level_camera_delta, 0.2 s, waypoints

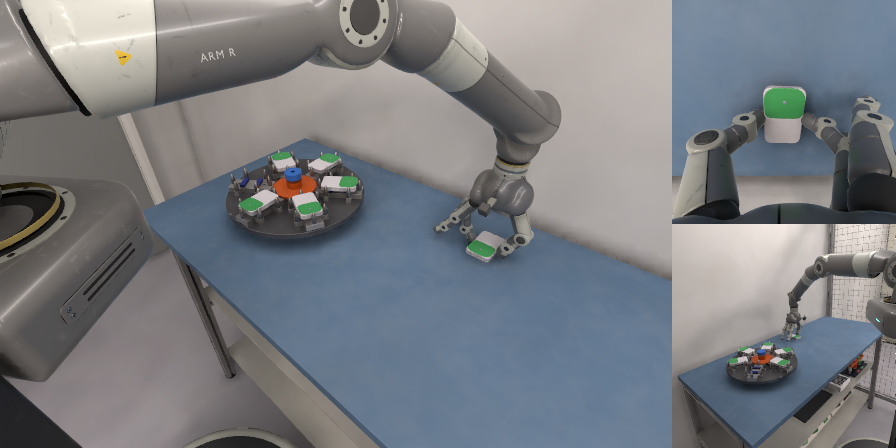R 308 531 612, -3 100 2, -72 -4 70, 48, tips 0 -37 176, 30 102 174, 0 34 178, -30 95 176. Base. Camera 556, -3 61 79, 100 5 0

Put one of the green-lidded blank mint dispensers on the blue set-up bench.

R500500500500500500485t500509498i500505497m500486497r500500500 B500500500
